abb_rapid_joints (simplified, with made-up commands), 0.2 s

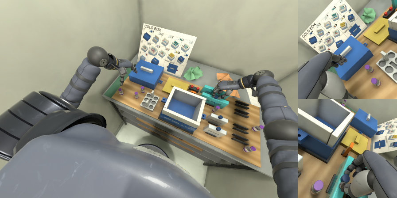R joints 61 18 -45 31 85 -88 -86, 619 -196 105, -14 0 -99, -1 100 0, 9, tips 15 29 125, 15 62 126, 7 43 74, -10 40 66, -21 39 59. L joints -2 42 11 134 45 -90 13, 421 318 225, 0 0 -100, -98 17 0, 96, tips 15 12 123, 21 -106 124, 4 -106 125, -13 -107 122, -28 -104 102. Torso joints 810. Base. Camera 109 30 685, 44 23 -87, 45 -89 0
T_ROB_R: MoveAbsJ [61.4,17.7,-45.5,30.5,84.8,-87.9,-86.4], v10, fine, tool0;
T_ROB_R: g_MoveTo 8.9;
T_ROB_R: Set_thumb [14.9,28.7,124.6];
T_ROB_R: Set_index [15.2,62.1,126.1];
T_ROB_R: Set_middle [6.5,43.1,73.9];
T_ROB_R: Set_ring [-10.1,40.2,65.8];
T_ROB_R: Set_little [-21.1,39.2,59.2];
T_ROB_L: MoveAbsJ [-1.9,42.5,11.3,133.7,45.4,-89.9,13.2], v10, fine, tool0;
T_ROB_L: g_MoveTo 96.0;
T_ROB_L: Set_thumb [15.0,12.0,123.1];
T_ROB_L: Set_index [21.1,-105.7,124.2];
T_ROB_L: Set_middle [4.0,-106.2,125.3];
T_ROB_L: Set_ring [-12.6,-106.9,121.5];
T_ROB_L: Set_little [-28.2,-104.4,102.2];
Set_torso [810.2];
Set_base [0.0,0.0,0.0];

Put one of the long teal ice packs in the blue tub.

T_ROB_R: MoveAbsJ [61.5,17.6,-45.5,30.4,84.8,-87.9,-86.4], v10, fine, tool0;
T_ROB_R: g_MoveTo 0.0;
T_ROB_R: Set_thumb [15.4,37.0,122.3];
T_ROB_R: Set_index [16.8,51.7,122.9];
T_ROB_R: Set_middle [6.5,43.1,72.9];
T_ROB_R: Set_ring [-10.2,40.2,65.5];
T_ROB_R: Set_little [-21.4,39.2,58.5];
Set_base [0.1,0.0,0.0];
